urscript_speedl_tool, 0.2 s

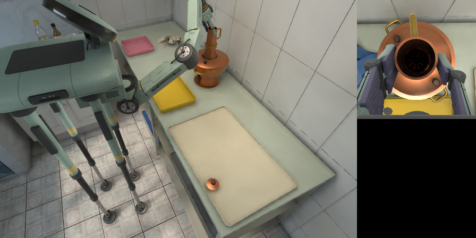R 188 569 1234, 44 88 19, 40 0 -92, 56. Base. Camera 945, -1 74 67, 100 1 0

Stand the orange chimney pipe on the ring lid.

speedl(in_tool([-0.013, -0.001, 0.023, 0.00, 0.00, 0.00]), a=5)
rq_move(156)
set_base([0.000, 0.000, 0.00])
